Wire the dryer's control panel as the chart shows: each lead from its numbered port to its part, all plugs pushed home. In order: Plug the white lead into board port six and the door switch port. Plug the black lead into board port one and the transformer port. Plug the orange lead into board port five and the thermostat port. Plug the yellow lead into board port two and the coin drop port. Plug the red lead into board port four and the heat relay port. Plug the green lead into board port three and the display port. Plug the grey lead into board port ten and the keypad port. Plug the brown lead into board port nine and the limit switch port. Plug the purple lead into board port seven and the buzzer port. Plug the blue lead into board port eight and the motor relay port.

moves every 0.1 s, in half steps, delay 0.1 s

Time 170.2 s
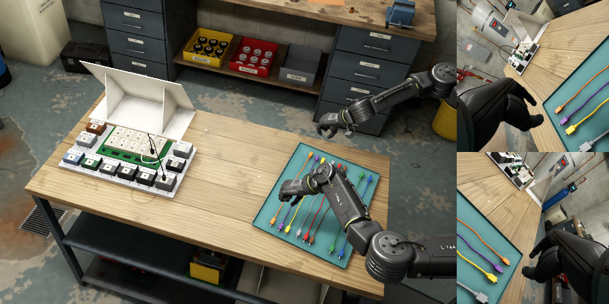C548 R603766513509598516413500549010t513523604i513555605m505537562r492534555l483533550e692700517 L561766436491598484587500451010t513476604i513444605m506463562r491466555l482467550e604708357

R469570510541500479500 L473570517459500525500e512532599
R473572508541500479500 L476572514459500525500e519538599
R476572507543500478500 L480572513459500525500e525544598
R483570503543500478500 L488570511461500524500e531548600
R489570497541500479500 L497568511461500524500
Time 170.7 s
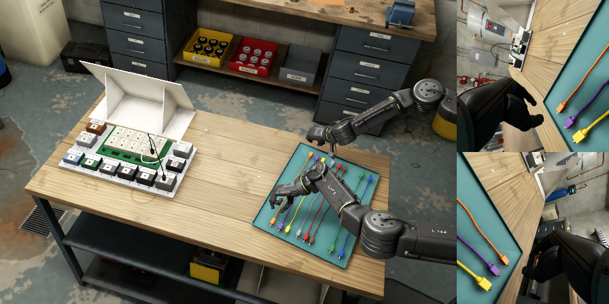C548 R597780516524587542413500549010t513523604i513555605m505537562r492534555l483533550e677708504 L555781438477587457588499452010t513476604i513444605m506463562r491466555l482467550e606713376

R494560494538500481500 L502558508464500522500
R499550494532500484500 L506550506470500519500
R502536495524498489500 L506538503477500513500
R504522495517498493500 L506524499484500509500
R505512497 L505514497
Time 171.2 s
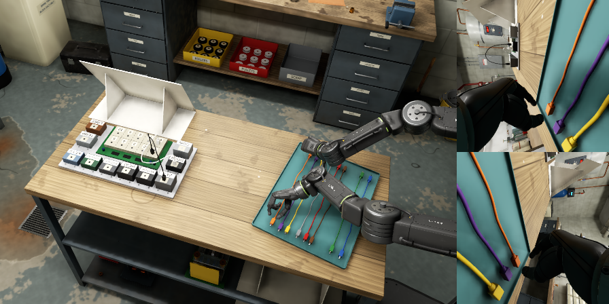C548 R596791516533573560413500549010t513523604i513555605m505537562r492534555l483533550e668719490 L554791439467573440588500452010t513476604i513444605m506463562r491466555l482467550e613722391

hold
R503502498502500499500
hold
R502498499
hold
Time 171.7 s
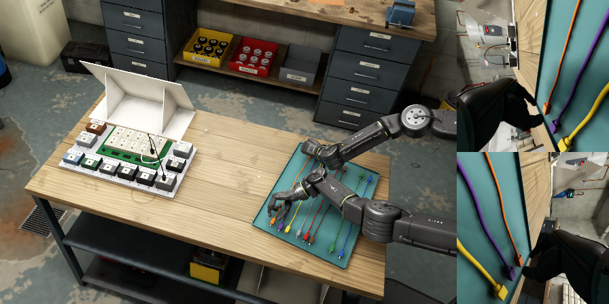C548 R597792516534571562413500549010t513523604i513555605m505537562r492534555l483533550e667721488 L554792439466571438588500452010t513476604i513444605m506463562r491466555l482467550e615724393

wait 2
R504500500 L502500499
R503502501 L499502498500502500500
R503506501 L498506497
R503510501 L498510497
R503512501 L498512497
R503512501 L501512497
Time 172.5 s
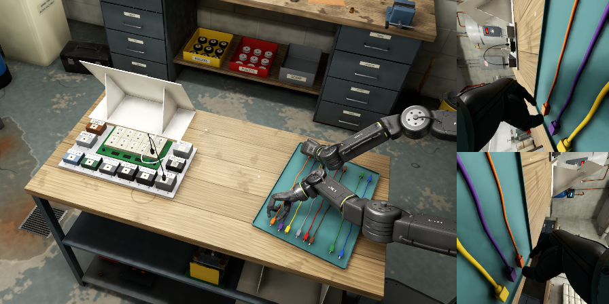C548 R596793517534571562413500549010t513523604i513555605m505537562r492534555l483533550e667722487 L554793439466571438587500451010t513476604i513444605m506463562r491466555l482467550e615725393

R503512498 L501514497
R503512498 L503514496501500502500
R503512498 L503514496
R503510498 L501510497
R503508498 L501506497
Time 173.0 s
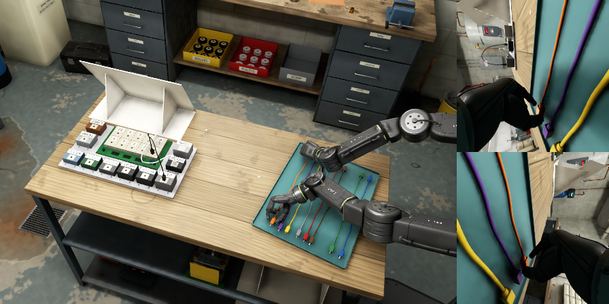C548 R596796517534571562413500549010t513523604i513555605m505537562r492534555l483533550e667724486 L553797439465571438587500451010t513476604i513444605m506463562r491466555l482467550e616727394

hold
hold
L503500498
hold
Lt500501501
Lt500501501
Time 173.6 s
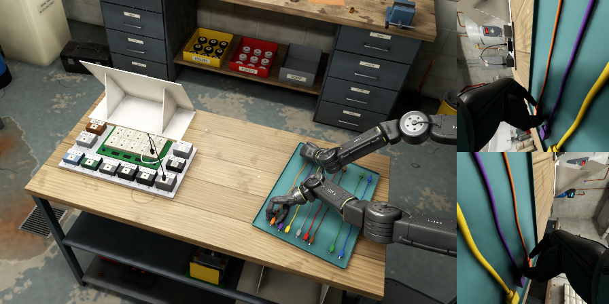C548 R596797517534571562413500549010t513523604i513555605m505537562r492534555l483533550e667726485 L553798439465571438587501451010t512476604i513444605m506463562r491466555l482467550e617728394

Rt500505500i501496500l499500500 Lt500496500i500503500
Lt501495500
Ri500496500 Lt501495500i500504500
Rt500504500i500496500 Lt500495500i500504500
Ri500496500 Lt500495500i500504500
Rt499500500i500499500 Lt501495500i501504500
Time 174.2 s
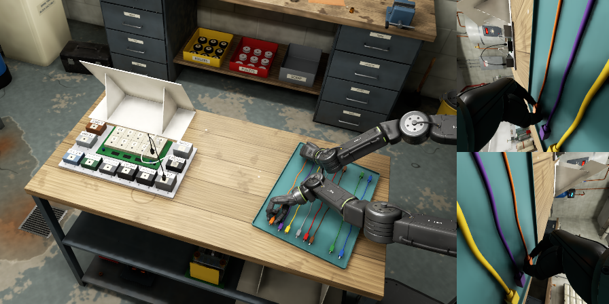C548 R596797517534571562413500549003t513528604i513551605m505537562r492534555l482533550e667726485 L553798439465571438587501451004t512472605i513448605m506463562r491466555l482467550e617728394

Rt500505498i501494498m500500499l501500499 Lt501497499i500503499
Rt501511496i502489496m500500497r500500497l501500498 Lt501492497i501508497m500500499r500500499l501500499
Rt502515495i502487495 Lt502487495i502514495m500500497r500500497l501500498
Ri502487495m500500497l501500498 Lt502490497i502510497
Rm500500497r500500498l500500498 Lt501489496i502511496m500500497l501500498
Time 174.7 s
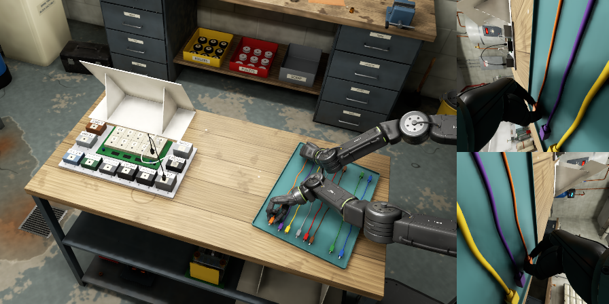C548 R596797517534571562413500549001t513530604i513549605m505537560r492534553l483533548e667726485 L553798439465571438587501451000t512469604i513449605m506463561r491466554l482467549e617728394

Rr500500498l500500498 Lt501488495i502513495m500500497r500500498l500500498
Rm500500497r500500498l500500498 Lt501487495i502514495r500500498l500500498
Rr500500498l500500498 Lt501491497i501509497m500500497r500500498l500500498
Lt502490496i502511496r500500498l500500498
Rm500500498r499500498l500501498 Lt502488496i502512496m500500498r500500498
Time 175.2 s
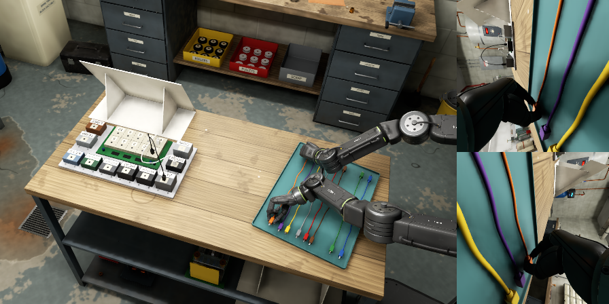C548 R596797517534571562413500549001t513530604i513549605m505537556r492534550l482533545e667726485 L553798439465571438587501451000t512469604i513450605m506463556r492466551l482467546e617728394

Lt502490496i502511496m500500498r500499498l500499498
Lt501488496i502512496r500499498
Ri502486495m500500498r500501499l500501499 Lt502487495i503514495m500499498
Lr500499499l500499499
Li502514495
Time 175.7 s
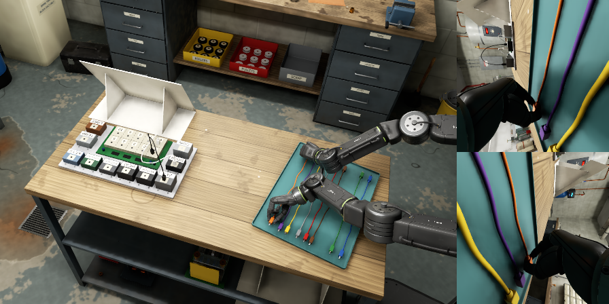C548 R596797517534571562413500549001t513530604i513549605m505537554r491534548l482534543e667726485 L553798439465571438587501451000t512469604i513450605m506463553r492465548l482466544e617728394

hold
Rr500501499l500501500
Lt502489497i502511496r500499499
R502494499498500501500 L502496499t502487496i503514495
R502490499497500502500 L502492499503500498500
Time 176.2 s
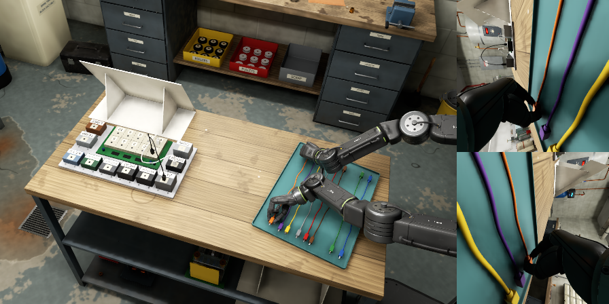C548 R596797517534571562413500549001t513530604i513549605m506537553r492536547l482535543e667726485 L553798439465571438587501451001t512469604i513450605m506462553r492464547l482465543e617728394

R501480497491500505500 L503482501509500495500i502514495
R503468496484500509500 L503472501514500492500t502489496i501512496
R501456493477500513500 L504458500521500488500t501493498i500507498
R501444490469500515500 L507446501530500483500t501495498i500506498m500500501r500500501
R503442485462500519500 L511440499535500480500t501494498l500500501e462452436
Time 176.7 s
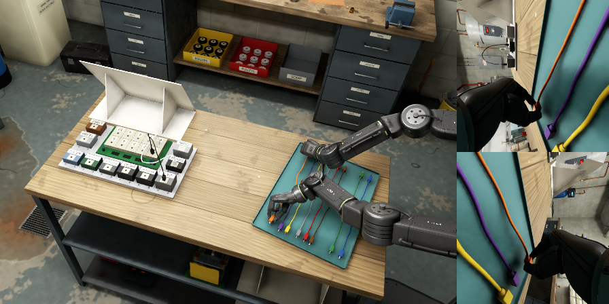C548 R596794516531576557413500548001t513530604i513549605m506537553r492536547l482535543e668721490 L553795439468576443587501451001t512469604i514449605m506462553r492464547l482465543e614725390

R504446482459500521500 L512442498538500478500t501492497i501508497e465456430
R504452479458500524500e539462556 L515448494540500477500t502490497i502510497e470464430
R505456476458502524500 L518456492542500476500t502489496i502511496e477474426
R505458476456500524500 L518460492542500476500t502488496i502512496m500500499r499500499l500500499e482480427
R507460475455500523500 L517462490542500476500t502486495i502514495
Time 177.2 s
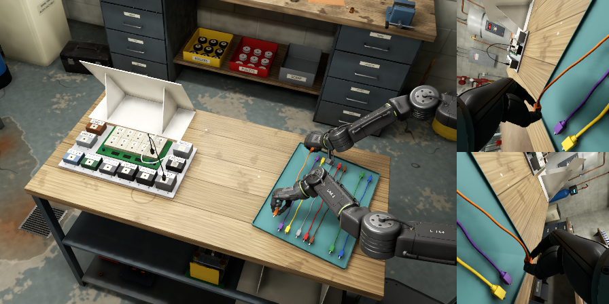C548 R596784512519592535413500548001t513530604i513549605m506537553r492536547l482535543e676712503 L556785440479591464587501451001t513470604i514450605m506462553r492464548l482465544e607717376

R507462475456500524500 L520464491540500477500
R506462474456500524500 L520464491540498477500
R505464472458500524500 L520466491540498477500
R505466472457500522500 L519468489542500476500
R505466472457500522500 L519468489542500476500
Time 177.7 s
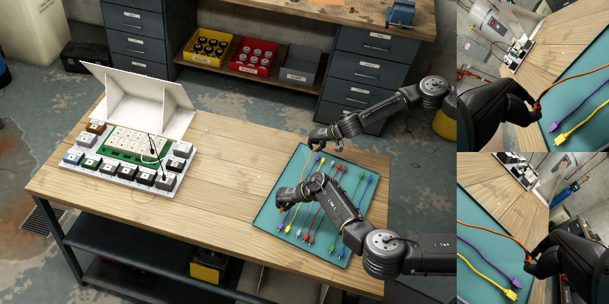C548 R596777506504600507413500548001t513530604i513549605m506537553r492536547l482535543e685710512 L560778439494599491588501452001t513469604i513450605m506462552r491464547l481465543e605715361

R505464472458500524500 L521466488542500476500
R505460468456500524500e540502526 L523462487540500477500
R506452462456500524500 L525458488540500477500e506496441
R505444456458500524500 L528450489540500477500
R506434449460500523500 L535440489540500477500
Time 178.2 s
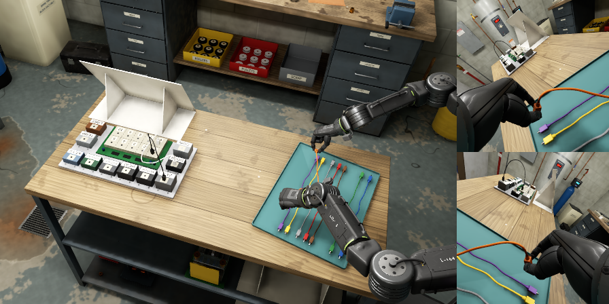C548 R596770499488597478412500548001t513530604i513549605m506537553r492536547l482535543e693710518 L564772438510598518588500452001t513469604i513450605m506462552r491464547l481465543e606715348

R505430440463500521500 L542432490538500478500
R504424434469500518500 L548424491535500480500
R502422430474500515500 L552420491530502481500
R500420427477500513500 L553416493527502483500
R500420427479500512500 L553414493524502486500
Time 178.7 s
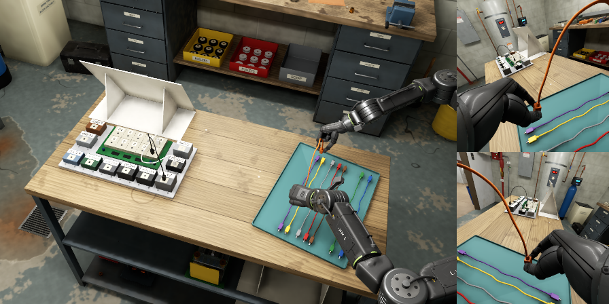C548 R596756487476586456413500549001t513530604i513549605m506537553r492536547l482535543e698709520 L573758437523588542588500452001t513469604i513450605m506462552r491464547l481465543e608713336

R500420427479500512500e488482495 L555414492523502487500
R500426431480500509500 L553416493521502488500
R502432439483500510500 L547426494518502487500
R503446452486500508500 L536440496515502489500
R502462467 L526458497
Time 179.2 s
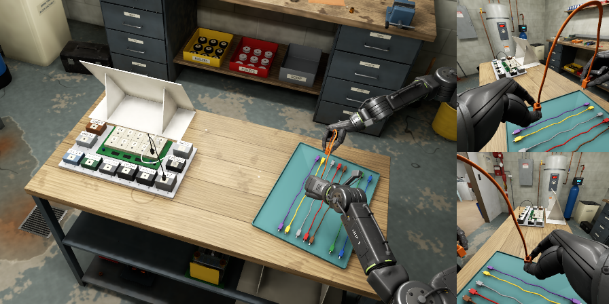C548 R595741473469578445413500549001t513530604i513549605m506537553r492536547l482535543e697706520 L583742436530578555587500451001t513469604i513450605m506462552r491464547l481465543e611709328

R502476478495500503500 L518472499507500496500t501489497i502511496
R500488488497500502500 L510486501503500498500t501494498i501507497
R502494495 Lt501495499i501506498m499500501
L504496500r500500501l501500501
Li501505498m500500502
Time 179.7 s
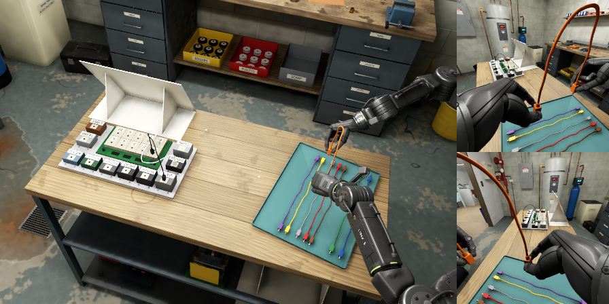C548 R595736468467575442413500549001t513530604i513549605m506537553r492536547l482535543e696706519 L586736436533574558587500451002t513470604i513450605m506462553r491464547l481465543e612708326

hold
hold
hold
hold
L504498503
R504498500
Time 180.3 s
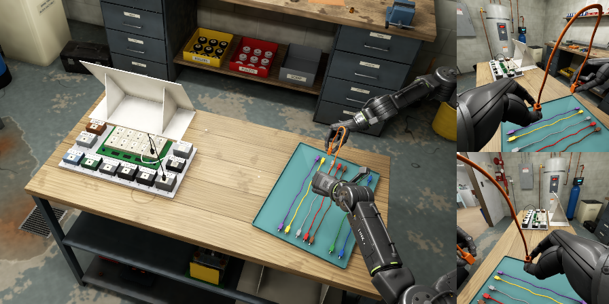C548 R595736468467574442413500549001t513530604i513549605m506537553r492536547l482535543e696706519 L586736436533574558587500451002t513470605i514450605m506462554r491464548l482465544e612708326

hold
hold
hold
R503500501 B499503500
B494513498
B487527496
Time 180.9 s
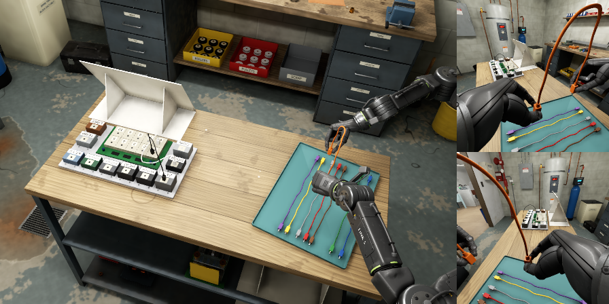C548 R595736468467574442413500549001t513530604i513549605m506537553r492536547l482535543e696706519 L586736436533574558587500451002t513470605i514450605m506462554r491464548l482465544e612708326

B481539495
B478546494
B478548494
B480543494
Rt503514495 L501502509 B484533495
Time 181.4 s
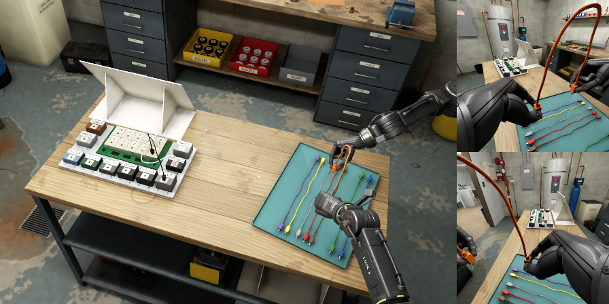C548 R595735446466575443414500551001t513530604i513549605m506537553r492536547l482535543e697706497 L585735415534574558586500449002t513470605i514450605m506462554r491464548l482465544e609708305

B491519497
B497508498
B497509493
B494519483
B490530473
